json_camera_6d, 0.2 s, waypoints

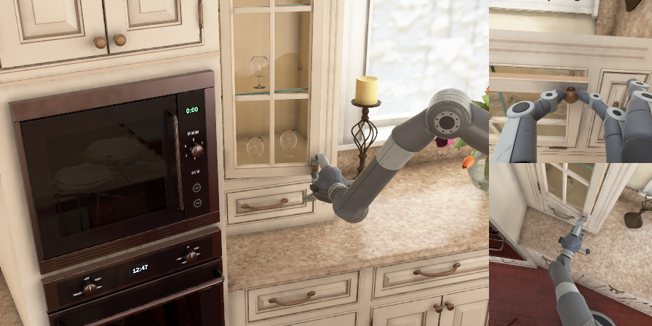R 230 19 1952, -26 -37 89, 2 92 39, 22, tips 0 -23 176, 30 106 171, 0 23 178, -30 106 171. Camera 1972, -2 -92 -39
{"arm": {"position": [0.230, 0.019, 1.952], "rotation": [0.966, -0.120, 0.231, 0.021, 0.920, 0.391], "gripper": 0.022, "thumb": [0.000, -0.023, 0.176], "index": [0.030, 0.106, 0.171], "middle": [0.000, 0.023, 0.178], "ring": [-0.030, 0.106, 0.171]}}

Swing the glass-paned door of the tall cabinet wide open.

{"arm": {"position": [0.225, 0.038, 1.910], "rotation": [0.965, -0.118, 0.236, 0.019, 0.923, 0.385], "gripper": 0.009, "thumb": [0.000, -0.009, 0.171], "index": [0.030, 0.102, 0.173], "middle": [0.000, 0.001, 0.170], "ring": [-0.030, 0.102, 0.173]}}
